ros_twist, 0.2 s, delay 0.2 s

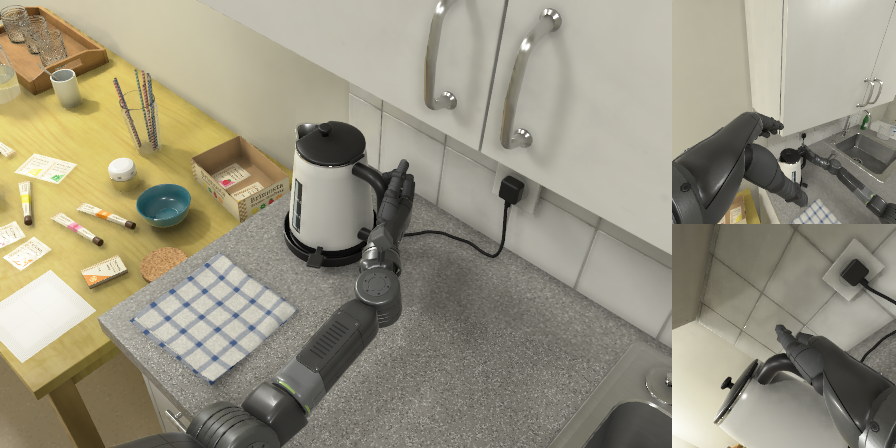R 756 -87 168, 23 97 9, 97 -24 6, 0, tips 65 95 80, 23 81 105, 4 84 111, -14 79 106, -32 69 91. L 468 215 562, 8 -73 -67, -92 20 -33, 96, tips 15 12 123, 21 -106 124, 4 -106 125, -13 -107 122, -28 -104 102. Camera 92 -672 945, 51 50 -70, 70 -71 0

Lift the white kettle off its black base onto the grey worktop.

right_twist: {linear: {x: -0.051, y: -0.016, z: -0.005}, angular: {x: 0.00, y: 0.00, z: 0.00}}
right_gripper: {position: 0.000}
right_thumb: {thumb_x: 0.000, thumb_y: 0.000, thumb_z: 0.000}
right_index: {index_x: 0.000, index_y: 0.000, index_z: 0.000}
right_middle: {middle_x: 0.000, middle_y: 0.000, middle_z: 0.000}
right_ring: {ring_x: 0.000, ring_y: 0.000, ring_z: 0.000}
right_little: {little_x: 0.000, little_y: 0.000, little_z: 0.000}
left_twist: {linear: {x: 0.000, y: -0.002, z: -0.001}, angular: {x: 0.00, y: 0.00, z: 0.00}}
left_gripper: {position: 0.096}
left_thumb: {thumb_x: 0.000, thumb_y: 0.000, thumb_z: 0.000}
left_index: {index_x: 0.000, index_y: 0.000, index_z: 0.000}
left_middle: {middle_x: 0.000, middle_y: 0.000, middle_z: 0.000}
left_ring: {ring_x: 0.000, ring_y: 0.000, ring_z: 0.000}
left_little: {little_x: 0.000, little_y: 0.000, little_z: 0.000}
